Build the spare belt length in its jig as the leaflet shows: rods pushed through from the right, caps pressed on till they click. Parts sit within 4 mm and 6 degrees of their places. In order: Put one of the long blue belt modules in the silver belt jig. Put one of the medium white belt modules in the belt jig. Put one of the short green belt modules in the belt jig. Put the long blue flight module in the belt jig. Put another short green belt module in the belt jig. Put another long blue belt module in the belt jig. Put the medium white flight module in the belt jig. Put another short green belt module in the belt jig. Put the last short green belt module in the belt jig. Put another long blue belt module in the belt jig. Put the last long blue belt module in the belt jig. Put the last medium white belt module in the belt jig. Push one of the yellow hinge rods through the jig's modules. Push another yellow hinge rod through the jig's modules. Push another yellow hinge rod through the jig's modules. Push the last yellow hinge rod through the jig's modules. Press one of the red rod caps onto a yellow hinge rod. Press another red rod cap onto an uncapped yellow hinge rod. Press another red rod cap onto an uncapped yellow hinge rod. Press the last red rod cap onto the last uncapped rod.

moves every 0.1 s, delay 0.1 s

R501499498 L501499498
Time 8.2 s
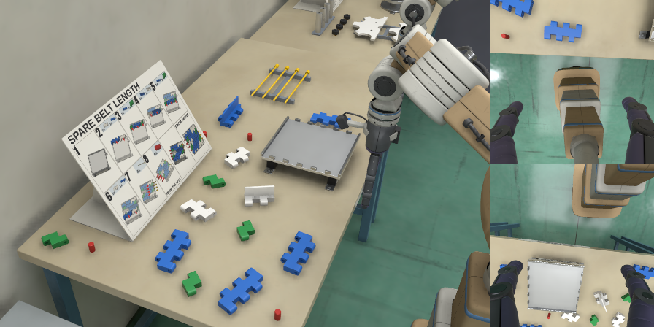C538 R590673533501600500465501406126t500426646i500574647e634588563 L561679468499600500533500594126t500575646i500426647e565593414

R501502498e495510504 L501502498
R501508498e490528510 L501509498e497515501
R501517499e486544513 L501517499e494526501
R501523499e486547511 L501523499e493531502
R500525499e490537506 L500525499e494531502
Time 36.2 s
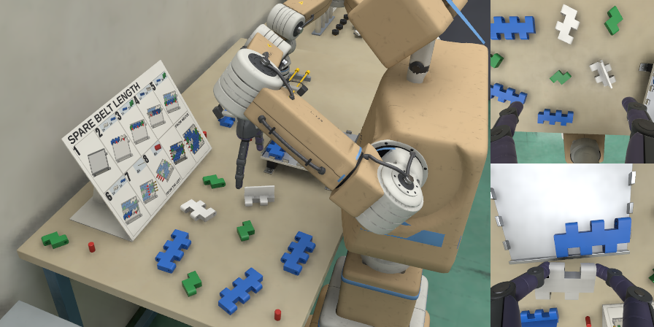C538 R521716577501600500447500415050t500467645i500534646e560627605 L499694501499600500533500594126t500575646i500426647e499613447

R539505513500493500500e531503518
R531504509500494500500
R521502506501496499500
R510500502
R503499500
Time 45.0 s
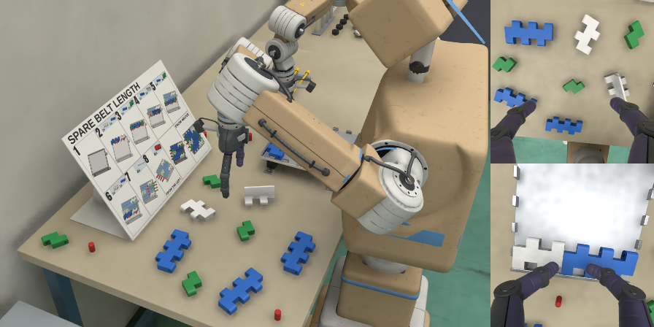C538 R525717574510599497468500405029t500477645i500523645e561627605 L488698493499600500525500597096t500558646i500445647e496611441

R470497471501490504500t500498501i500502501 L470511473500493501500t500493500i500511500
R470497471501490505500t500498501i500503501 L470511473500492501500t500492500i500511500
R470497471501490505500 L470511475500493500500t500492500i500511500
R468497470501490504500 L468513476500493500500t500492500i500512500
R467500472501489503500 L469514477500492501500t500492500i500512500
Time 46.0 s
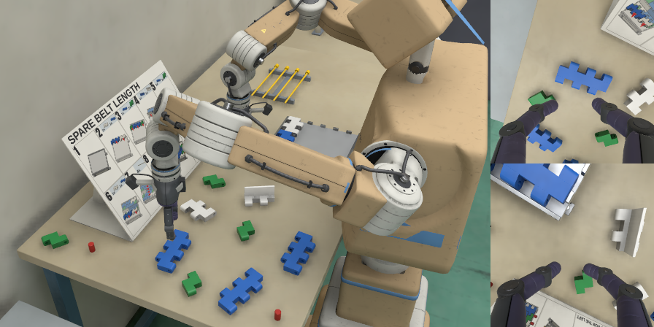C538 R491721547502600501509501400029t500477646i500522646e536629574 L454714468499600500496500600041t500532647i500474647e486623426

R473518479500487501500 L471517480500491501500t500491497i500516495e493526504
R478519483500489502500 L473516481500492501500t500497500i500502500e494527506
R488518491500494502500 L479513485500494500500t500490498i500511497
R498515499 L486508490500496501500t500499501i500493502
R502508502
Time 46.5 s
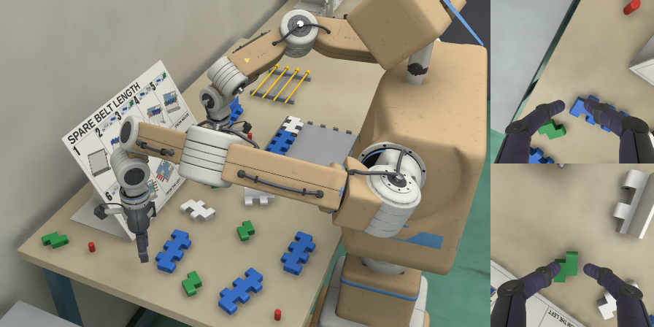C538 R480731538501600501526501403029t500477646i500522646e530639555 L439723459500600500483500599020t500522645i500485645e484634428

R503502502 L501499499499499501500
L502498500
hold
hold
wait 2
R503498502 L504498501
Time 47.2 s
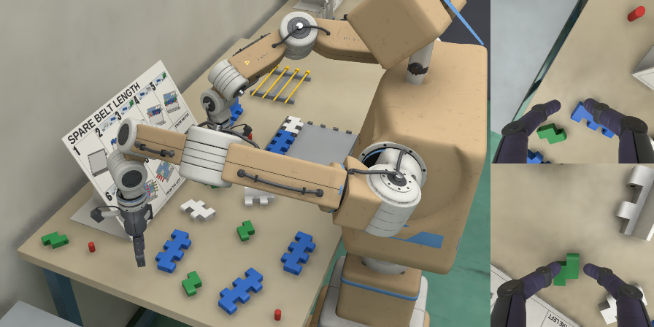C538 R480732539500600501526501403029t500477646i500522646e529641556 L438723458499600500482500598029t500523646i500477646e483635428

L505497501
R503499502
R503499501
hold
hold
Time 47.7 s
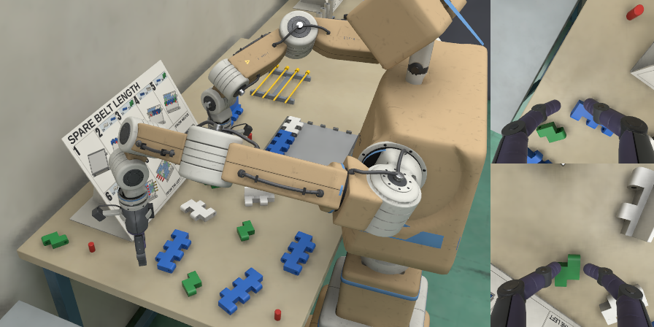C538 R480732539500600501526501403029t500477646i500522646e530641556 L439723459499600500482500598029t500523646i500477646e483635428

hold
R503502500500499500500
R504504499
R504505499500500499500
R503505499
R503505500500500500500
R503505501
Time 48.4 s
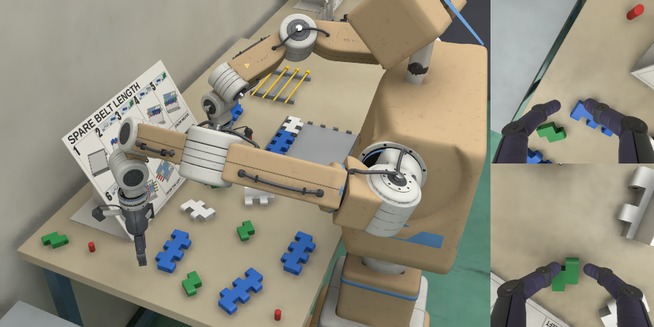C538 R481735539501600501526501403029t500477646i500522646e529642555 L439723459499600500482500598029t500523646i500477646e483635428

R503505501
R503504500
R503503500
R503502500
hold
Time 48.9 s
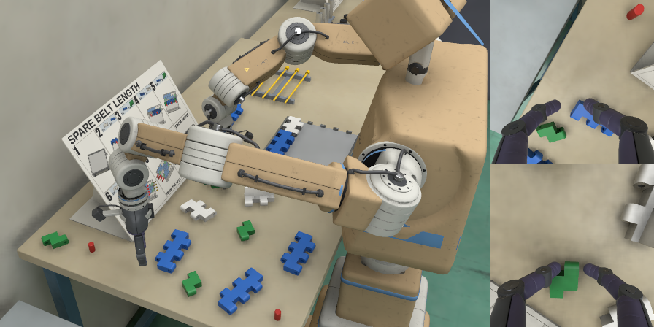C538 R481737539501600501526501403029t500477646i500522646e529644555 L439723459499600500482500598029t500523646i500477646e483635428

hold
hold
Rt500508500i500492500
Rt500504499i500495499
Rt500501500i500499500
Rt500504500i500496500
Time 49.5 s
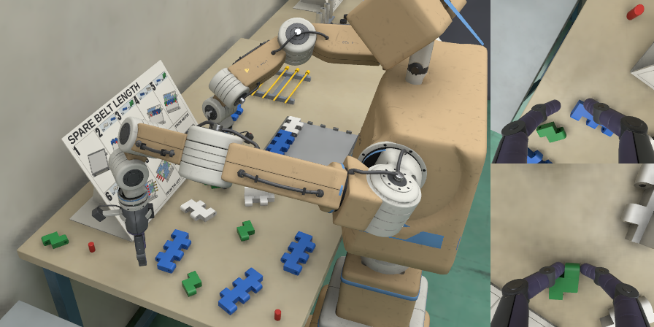C538 R481738538501600501526501404019t500482646i500518646e529644555 L439723459499600500482500598029t500523646i500477646e483635428

Rt500504501i500497501
Rt500504500i500496500
Rt500504498i500494498
Rt500515493i500478490
Rt500524487i500466480
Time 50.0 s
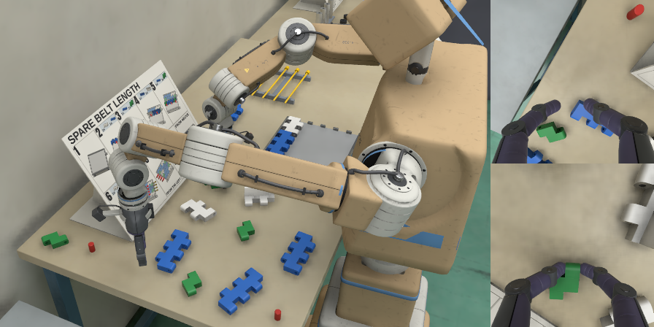C538 R481738538501600501526501403015t500485646i500516647e529644555 L439723459499600500482500598029t500523646i500477646e483635428

Rt500526485i500462476
Rt500526486
Rt500524487i500464478
hold
hold
R503488501
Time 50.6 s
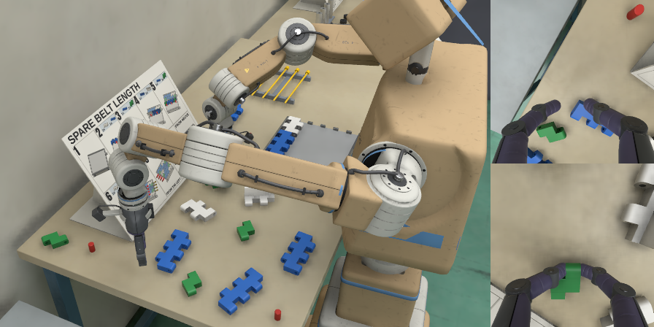C538 R481738538501600501526501403009t500488644i500514645e529644555 L439723459499600500482500598029t500523646i500477646e483635428

R504476501500502500500
R506463504500503500500
R511458507500504500500
R518461514500507500500
R526470521500509500500e513476533
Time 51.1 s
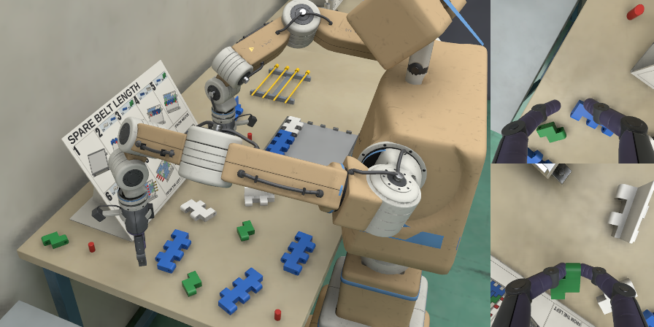C538 R484723540500600501522501402009t500488644i500514645e531635560 L439723458499600500482500598029t500523646i500477646e483635428

R534482528500511500500e517483541
R538492531500512499500e520491544
R540498533499512499500e522498544
R539498533499512499500
R540497532500512499500
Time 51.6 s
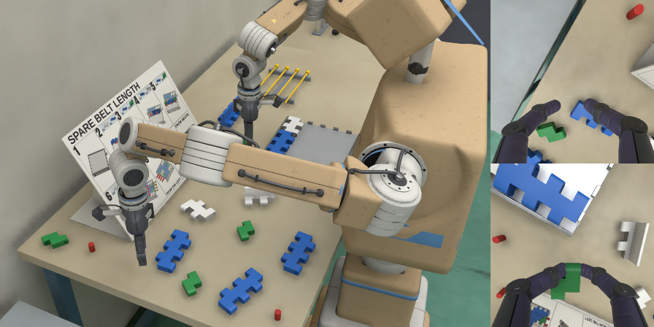C538 R501717555500600501502501400009t500488644i500513645e541627582 L439723459499600500482500598029t500523646i500477646e483635428

R540495530500512499500
R539495530500512499500
R538496530500512499500
R540497530500512499500e534495526
R542497528500512499500e537491523
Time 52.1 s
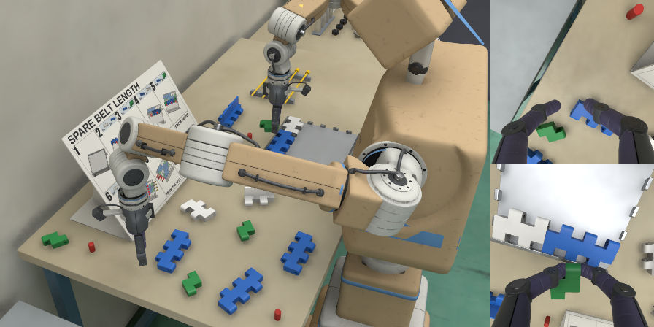C538 R521715571500600500480500402009t500488644i500513645e557627602 L439723459499600499482500598029t500523646i500477646e483635428

R542497525499512499500e540497523
R542498522498512499500e542505522
R543502519498512500500
R542506516498512500500
R529507509
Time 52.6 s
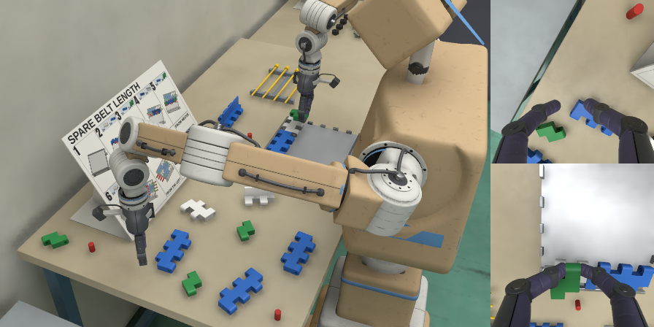C538 R542716583500600498460498409009t500488644i500513645e580627615 L439723459499600499482500598029t500523646i500477646e483635428

R515507504500503499500
R504507499
R501507498
R501504498
hold
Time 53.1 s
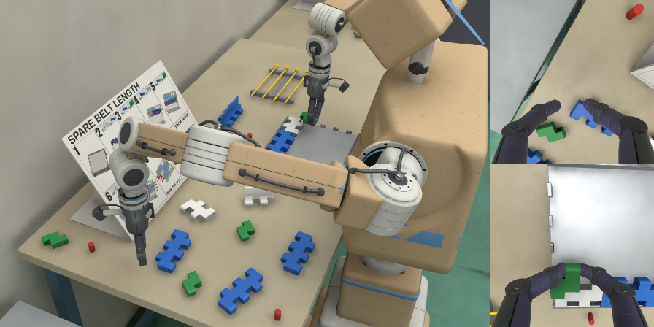C538 R548720585500600497455497411009t500488644i500513645e587631618 L439723459499600499482500598029t500523646i500477646e483635428

hold
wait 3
R500498498
R499498497
R499498497
hold
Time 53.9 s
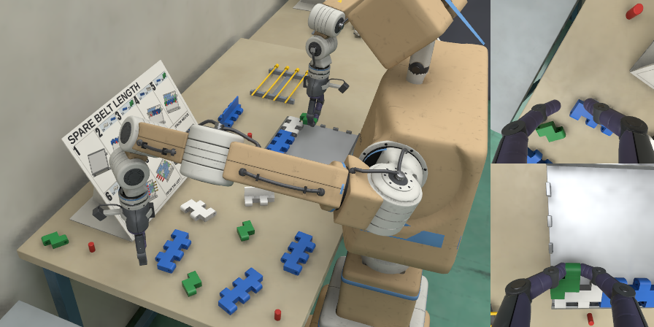C538 R548720585500600497455498411009t500488644i500513645e587631618 L439723459499600499482500598029t500523646i500477646e483635428

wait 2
R502500499
R503502498499500501500
R503504497
R502505498
R500505499
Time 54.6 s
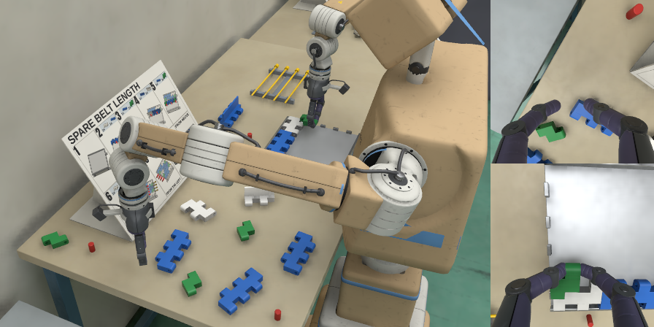C538 R548721584499600496455496411009t500488644i500513645e587633618 L439723459499600499482500598029t500523646i500477646e483635428

R500504499
R501504498
R501504499
R501504499
R500504499
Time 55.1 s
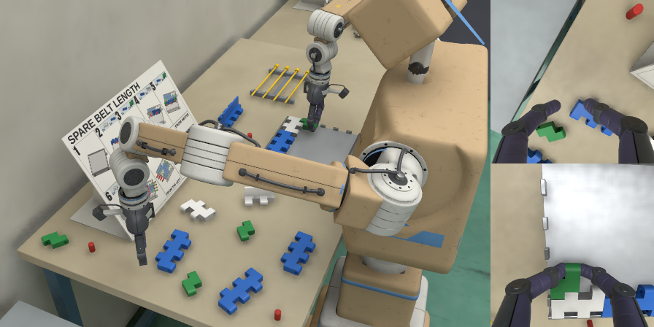C538 R548725584500600496455496411009t500488644i500513645e586634618 L439723459499600499482500598029t500523646i500477646e483635428

hold
R501500499
hold
hold
hold
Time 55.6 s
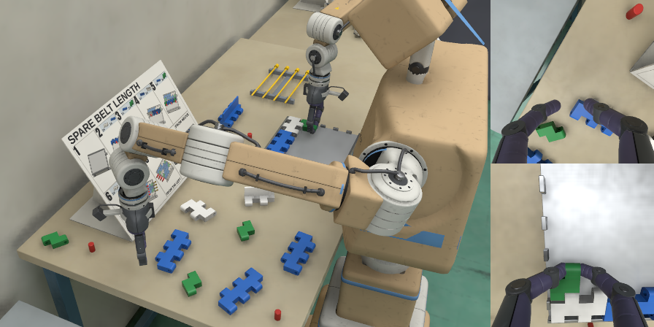C538 R548726584499600496455496411009t500488644i500513645e586635618 L439723459499600499482500598029t500523646i500477646e483635428

R500499499
R500500499
R499500499
hold
R499500499
R500500499
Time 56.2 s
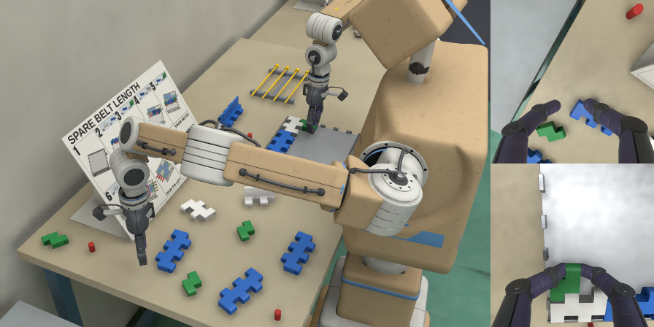C538 R548726584499600496455496411008t500488644i500513645e585635618 L439723459499600499482500598029t500523646i500477646e483635428

R501498499t500522489i500464477
hold
R501499499
hold
hold
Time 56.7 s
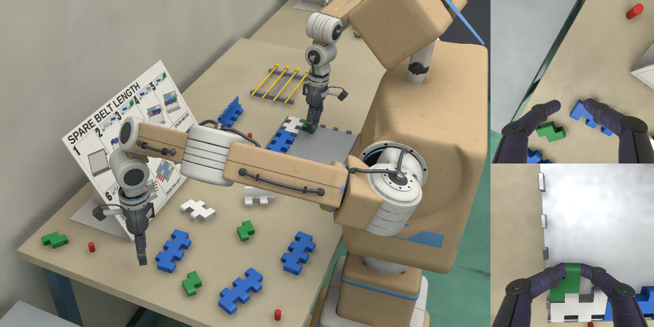C538 R547726584499600496455496411009t500488644i500513645e586635618 L439723459499600499482500598029t500523646i500477646e483635428

hold
Rt500520490i500468481
Rt500508497i500485494
Rt500499500i500501500
Rt500497500i500502500
Rt500495500i500504500
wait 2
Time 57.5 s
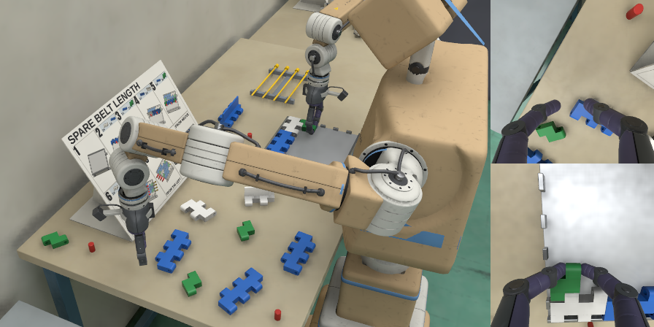C538 R547726584499600496455496411015t500485644i500517646e586635618 L439723459499600499482500598029t500523646i500477646e483635428

hold
hold
Rt500498501
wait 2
R501498500t500498501
R501497500t500497501
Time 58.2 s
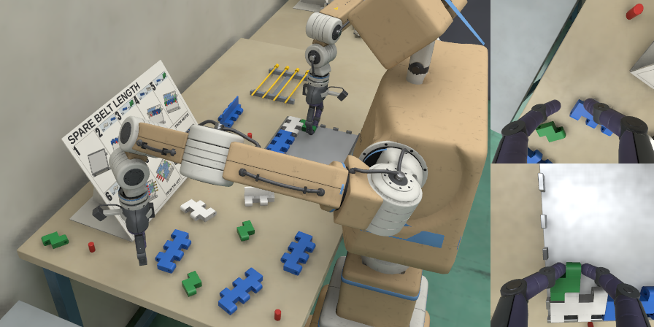C538 R547726584499600496455496411018t500483644i500519646e586635618 L439723459499600499482500598029t500523646i500477646e483635428

R501495499
R501494498t500500499
R501494498t500499500i500501500
R501493499t500498501i500502501
R501491499
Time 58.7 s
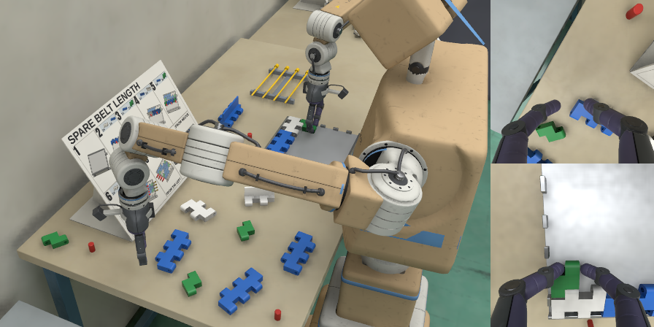C538 R548725584499600496455496411021t500481644i500519646e586634618 L439723459499600499482500598029t500523646i500477646e483635428

R501489499t500498501i500502501
R501487499
R501486499
Ri500501500
R501496498
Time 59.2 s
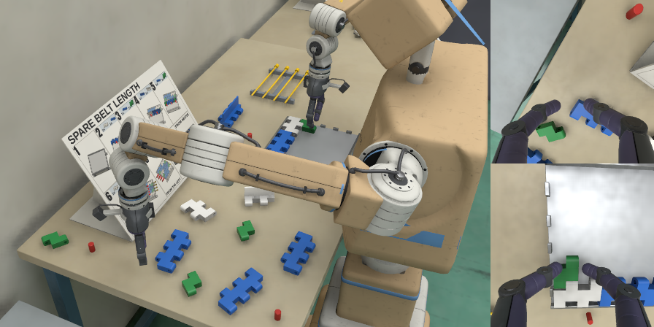C538 R548719585499600496455496411025t500479646i500521647e588632618 L439723459499600499482500598029t500523646i500477646e483635428

hold
R501498499
R499498500t500494500i500506500
R492498505501500500500t500482500i500518500
R483498511502500501500t500471500i500529500
R472498519503499502500t500468500i500535500
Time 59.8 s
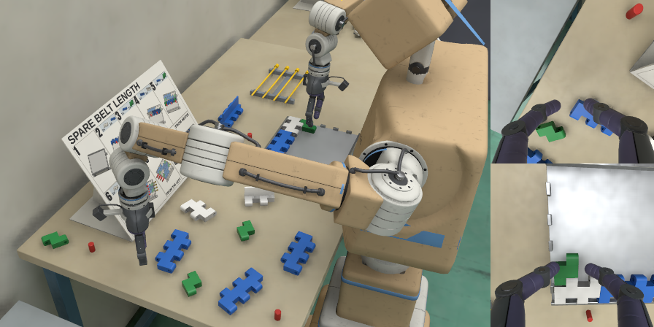C538 R547719585499600496455497411039t500472646i500527647e587632618 L439723459499600499482500598029t500523646i500477646e483635428

R465498525503499503500
R462497527503499504500t500487500i500514499e482496494
R461496527504499504500e480494492
R461495526504498504500
R460496525504498504500
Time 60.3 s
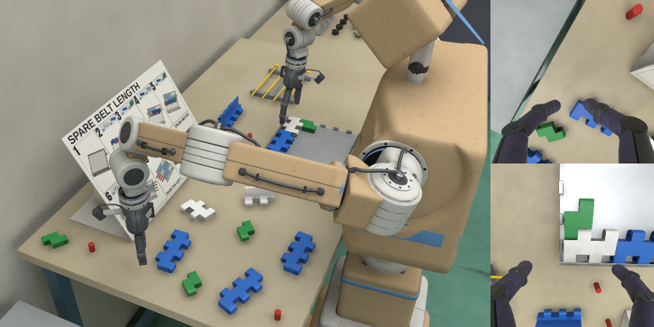C538 R529718598495600501457499410107t500438646i500561647e580630615 L439723459499600499482500598029t500523646i500477646e483635428

R459500525503499504500
R457505525503500503500
R458511523
R458514521
R460517521
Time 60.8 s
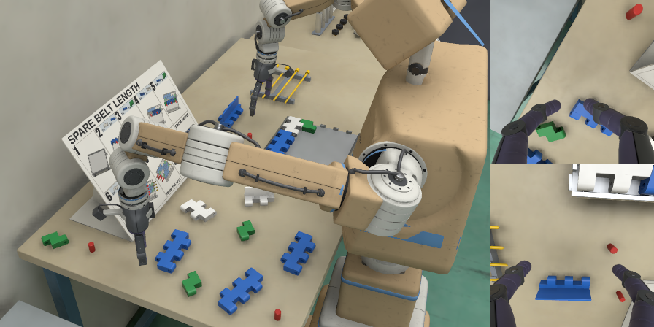C538 R509719610492600504459500409108t500437646i500562647e565632609 L439723459499600499482500598029t500523646i500477646e483635428

R463517519
R476517512
R490517504e483523487
R499514500e492518495
R502508499501500501500e496512497
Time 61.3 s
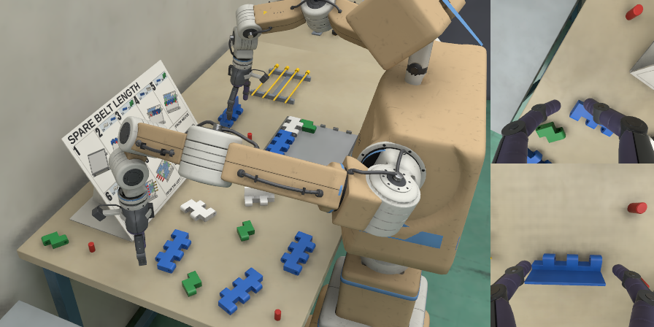C538 R491730619491600505459501409108t500437646i500562647e548643598 L439723459499600499482500598029t500523646i500477646e483635428

R502503499
hold
R502499498
hold
hold
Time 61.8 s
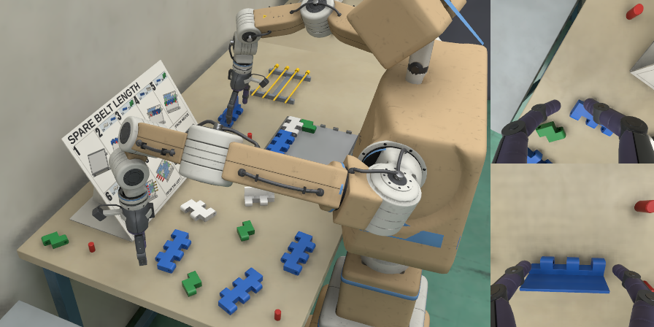C538 R491732619491599505459501409108t500437646i500562647e548645598 L439723459499600499482500598029t500523646i500477646e483635428

R500500499
R498502499500499501500
R497503498
R498503498
R500503498
